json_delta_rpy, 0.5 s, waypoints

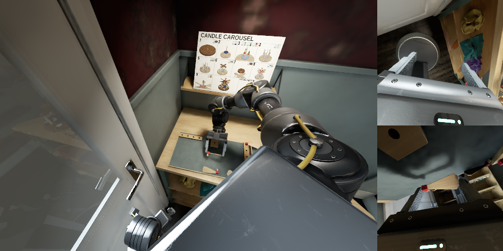R 355 -432 70, -46 55 -70, -85 -51 15, 88. L 252 -19 60, 13 -22 -97, 7 -97 23, 110. Base. Head -38 47. Camera 113 -50 747, 54 -42 -73, -62 -79 0

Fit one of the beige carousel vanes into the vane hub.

{"right": {"position": {"x": -6.0, "y": -7.5, "z": 20.0}, "rotation": {"roll": 0.3, "pitch": -2.0, "yaw": 0.5}, "grip": 0.78}, "left": {"position": {"x": 0.2, "y": -0.1, "z": 0.0}}, "base": {"forward": 0.0, "left": -0.1, "turn_left": 0.0}}
